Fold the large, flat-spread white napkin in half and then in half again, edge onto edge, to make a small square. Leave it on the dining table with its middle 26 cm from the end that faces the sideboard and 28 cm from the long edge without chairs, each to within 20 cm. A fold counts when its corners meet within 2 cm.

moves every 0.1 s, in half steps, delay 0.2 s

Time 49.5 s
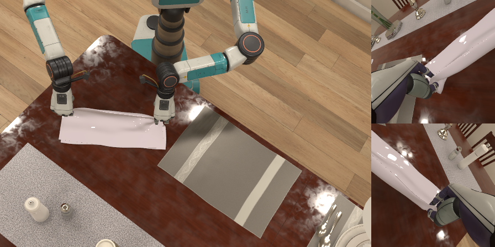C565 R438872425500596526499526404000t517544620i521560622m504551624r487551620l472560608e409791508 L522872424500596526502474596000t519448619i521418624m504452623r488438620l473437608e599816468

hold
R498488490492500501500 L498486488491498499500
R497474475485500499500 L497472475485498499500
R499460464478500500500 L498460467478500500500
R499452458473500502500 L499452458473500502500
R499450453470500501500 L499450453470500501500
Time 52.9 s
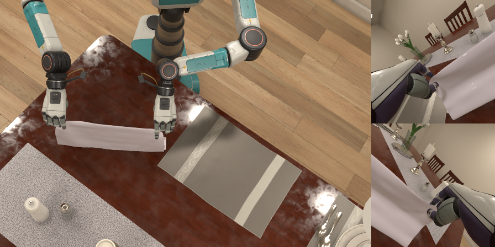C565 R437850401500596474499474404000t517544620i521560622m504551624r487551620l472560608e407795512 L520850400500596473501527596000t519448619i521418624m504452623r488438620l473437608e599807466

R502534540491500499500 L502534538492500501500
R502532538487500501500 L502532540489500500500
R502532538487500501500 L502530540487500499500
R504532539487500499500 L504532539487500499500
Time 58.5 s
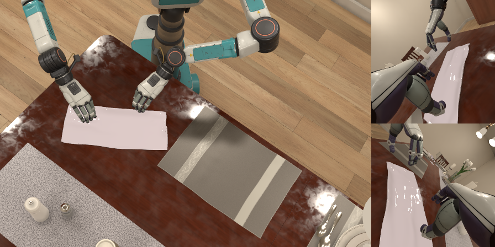C565 R454858419510597477570477433068t515506622i521588623m504589623r487590620l472590604e406802517 L507858431490597477574523563068t515494622i521411623m504411623r488411620l472410604e607794468

R538508464508466510500e543454411 L456512491507536491500e432464496
R540518470507468508500e547472416 L453514490507534491500e444514494
R540520472507468508500 L453520495510534492500e458570491
R542522475509466507500 L455522496508536493500e461600494
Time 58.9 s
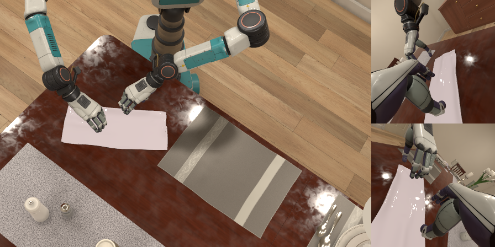C565 R463860410508599487588487455068t515506622i521588623m504589623r487590620l472590604e413790497 L495860429492599486591513539068t515494622i521411623m504411623r488411620l472410604e594785466

R541524480509468507500 L457526499507536491500e451602502
R537526484507470508500 L461526500507532491500e439582509
R531524490507472508500 L468524500506530493500
R524518495504480505500 L477520500505524496500
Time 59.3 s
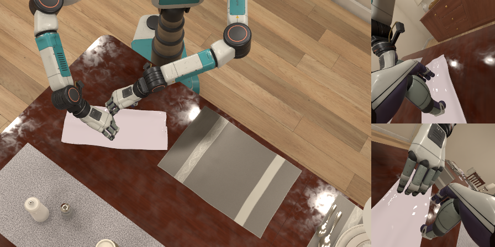C565 R472866404504600495597495478068t515506622i521588623m504589623r487590620l472590604e425789480 L485866428496600495599504514068t515494622i521411623m504411623r488411620l472410604e584804465

R516512498503486503500e535486469 L484514502503516497500
R508506499 L492506501
R504500499501498502500 L498502501
hold
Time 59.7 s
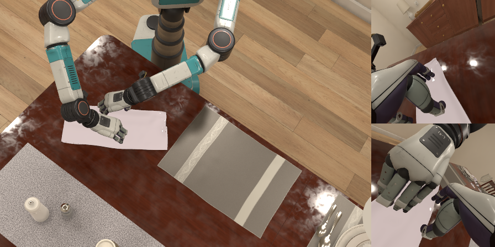C565 R478870403501600500600499495068t515506622i521588623m504589623r487590620l472590604e435788470 L479870428500600500600500496068t515494622i521411623m504411623r488411620l472410604e571813468

hold
R501470502
R501440502
R501430502
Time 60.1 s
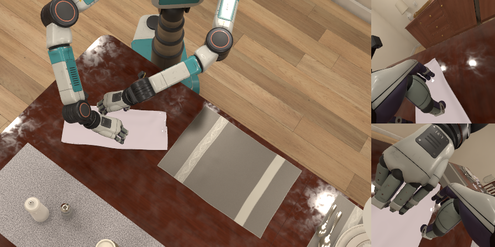C565 R478870403500600500600500495068t515506622i521588623m504589623r487590620l472590604e436787470 L479871428500600500600500496068t515494622i521411623m504411623r488411620l472410604e571813468

R499436503
R498462501
R500488500500500500500
hold
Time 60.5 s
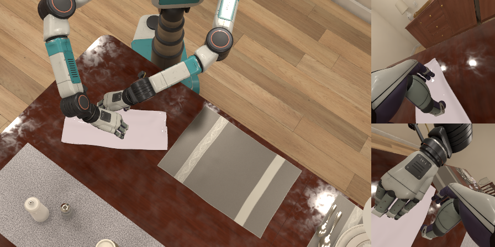C565 R478857403500600500600500495068t515506622i521588623m504589623r487590620l472590604e434781473 L479871428500600500600500496068t515494622i521411623m504411623r488411620l472410604e571813468

hold
hold
hold
hold
hold
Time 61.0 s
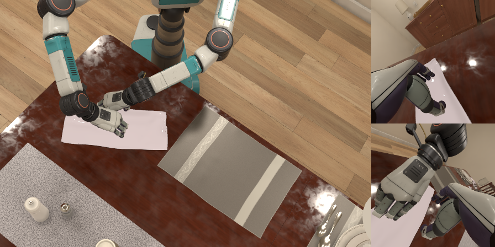C565 R478855403500600500600500495068t515506622i521588623m504589623r487590620l472590604e434780473 L479871428500600500600500496068t515494622i521411623m504411623r488411620l472410604e571813468

hold
R501498502
R498496501
R492492501498502501500
R485488499498506501500e495488508
R480484499498508501500e495482510
R476480499498510501500
R470476501498512501500
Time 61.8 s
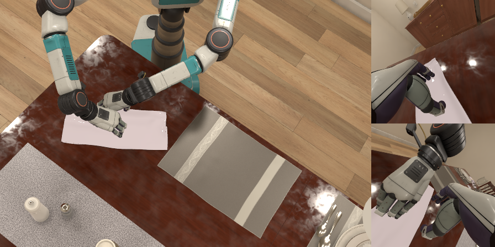C565 R476854403500600499600500493068t515506622i521588623m504589623r487590620l472590604e433779474 L479871428500600500600500496068t515494622i521411623m504411623r488411620l472410604e571813468

R464472501498514501500
R458468503498516501500e485478523
R455468505498518501500e485474527
R453466505498520501500e478484532
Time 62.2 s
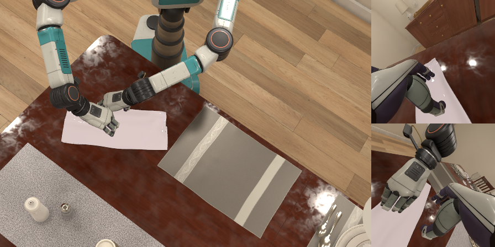C565 R470849402499600498599501484068t515506622i521588623m504589623r487590620l472590604e430776478 L479871428500600500600500496068t515494622i521411623m504411623r488411620l472410604e571813468

R449466507499520498500e477488535
R446464510499522496500e476484539
R447466514498524494500e475484546
R448468516498526494500e473492547
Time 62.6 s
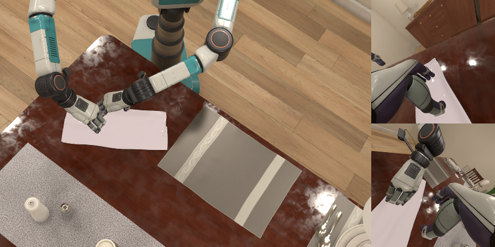C565 R459842403499600497595500470068t515506622i521588623m504589623r487590620l472590604e425772485 L479871428500600500600500496068t515494622i521411623m504411623r488411620l472410604e571813468

R447470518499526492500e473496547
R450472521500526489500e474498549
R455478522501526487500e474504551
R459484522501526485500e474512549
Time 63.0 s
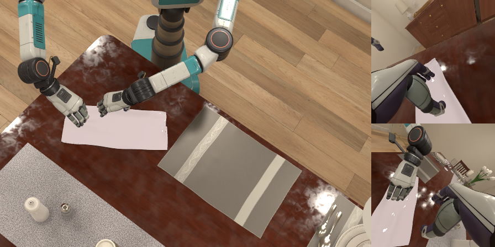C565 R447835406504600495587494452068t515506622i521588623m504589623r487590620l472590604e419770496 L479871428500600500600500496068t515494622i521411623m504411623r488411620l472410604e571813468

R466486522500526483500e474518549
R474490521501524480500e477522545
R482496520502524478500e478526538
R489500517503522475500
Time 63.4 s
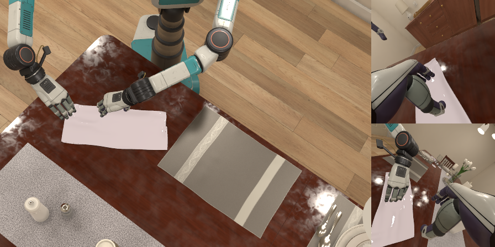C565 R438831411515599493574484435068t515506622i521588623m504589623r487590620l472590604e413773507 L479871428500600500600500496068t515494622i521411623m504411623r488411620l472410604e571813468

R486518514501516476500e479552529
R479546517500506483500e480570521
R481560518501496491500e486572514
R495558515501490497500e492570501
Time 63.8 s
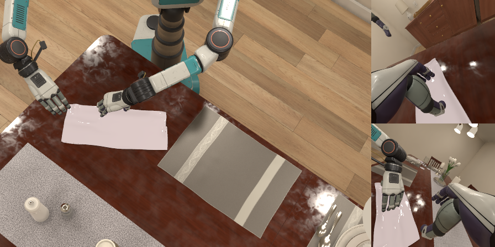C565 R435832415531595491559473424068t515506622i521588623m504589623r487590620l472590604e408781515 L479870428500600500600500496068t515494622i521411623m504411623r488411620l472410604e571813468

R511556511502486499500e495564493
R521554505500484500500
R532554499500482500500e506556476
R543546494500480500500e510548470
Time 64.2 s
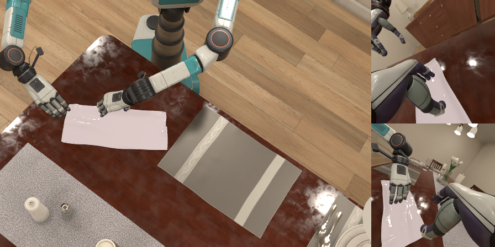C565 R434845418536593493562471427068t515506622i521588623m504589623r487590620l472590604e406796516 L479871428500600500600500496068t515494622i521411623m504411623r488411620l472410604e571813468

R551538489499478503500e514542465
R557536487500476504500e518540459
R560528483498474505500e521532455
R559520481497474508500e523522453
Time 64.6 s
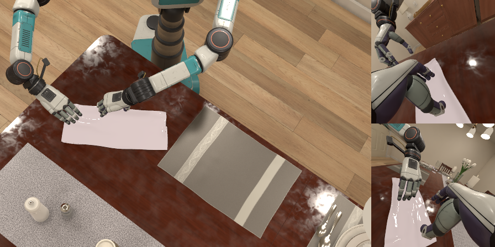C565 R443856416536593499573471438068t515506622i521588623m504589623r487590620l472590604e408808509 L479871428500600500600500496068t515494622i521411623m504411623r488411620l472410604e571813468

R559514481497476510500e524516450
R559508481495476510500e524510452
R557502480495476510500e526502451
R550498481495476510500e527496453
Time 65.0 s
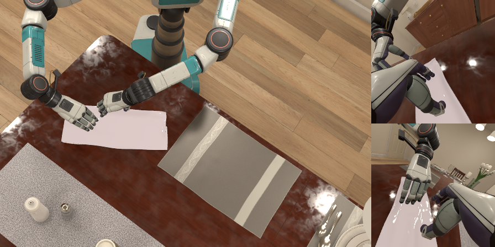C565 R456861413531595504585474454068t515506622i521588623m504589623r487590620l472590604e413813499 L479871428500600500600500496068t515494622i521411623m504411623r488411620l472410604e571813468

R547494482494478513500e526494456
R543490483494478513500e524490463
R537488484494480513500e523486465
R530488484494484513500e521482466
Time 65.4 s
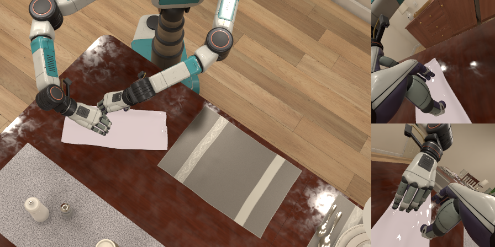C565 R468861408521598505594481472068t515506622i521588623m504589623r487590620l472590604e419813488 L479871428500600500600500496068t515494622i521411623m504411623r488411620l472410604e571813468

R527486487494486513500e519484471
R524486489494486513500e519488476
R520486490495488510500e515486479
R516488492497490508500e513488484
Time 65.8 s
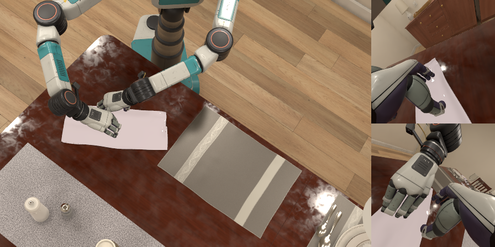C565 R474859405511599503598490485068t515506622i521588623m504589623r487590620l472590604e424810481 L479871428500600500600500496068t515494622i521411623m504411623r488411620l472410604e571813468

R510490494497492508500e510488488
R509492495498494505500e509490490
R506494498499498503500
R502496499499500503500
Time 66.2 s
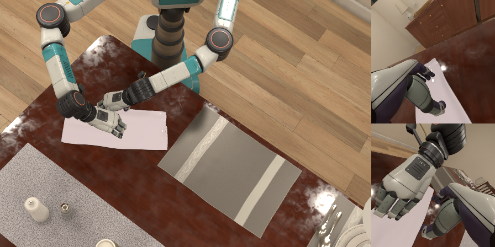C565 R478857403503600501600497494068t515506622i521588623m504589623r487590620l472590604e427807477 L479871428500600500600500496068t515494622i521411623m504411623r488411620l472410604e571813468

R500498500
hold
hold
R500512500 L501504502
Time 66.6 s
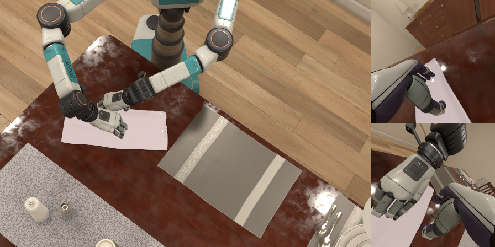C565 R478856402501600500600499495068t515506622i521588623m504589623r487590620l472590604e428806476 L479871428500600500600500496068t515494622i521411623m504411623r488411620l472410604e571813468

R501524502 L499508503
R501536502 L501514502
R500544500 L501516502
R500548500 L501516502
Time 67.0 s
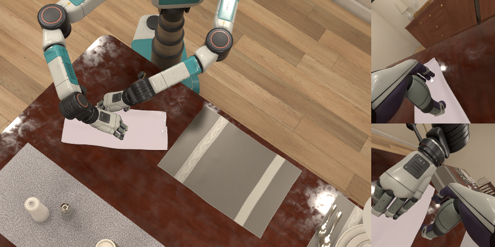C565 R478860402501600500600499495068t515506622i521588623m504589623r487590620l472590604e428807476 L479872428500600500600500496068t515494622i521411623m504411623r488411620l472410604e571814468

R501546502 L499516503
R498546501 L500518504
R498546501 L500520504
R501546502e507512495 L501522502
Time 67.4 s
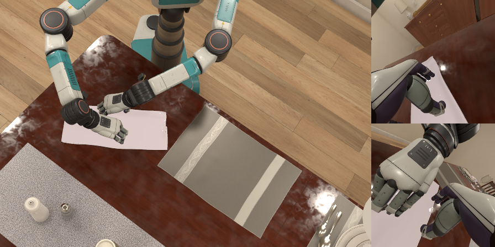C565 R478871402502600500600498495068t515506622i521588623m504589623r487590620l472590604e429812476 L479876429500600500600500496068t515494622i521411623m504411623r488411620l472410604e570816468

R500546500 L501524502501500502500
R500538500 L501526502
R501530502 L500524500e497526508
R498520501 L500518500
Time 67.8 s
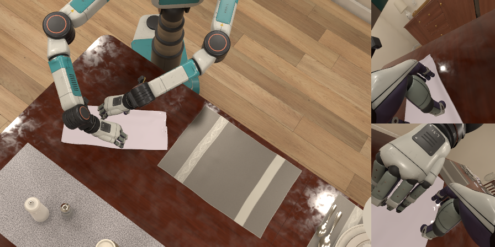C565 R478881402502600500600498495068t515506622i521588623m504589623r487590620l472590604e431815475 L479881429499600501600501496068t515494622i521411623m504411623r488411620l472410604e570819469

R499514503 L500512500
L500510500
Rt501500500
R500510500
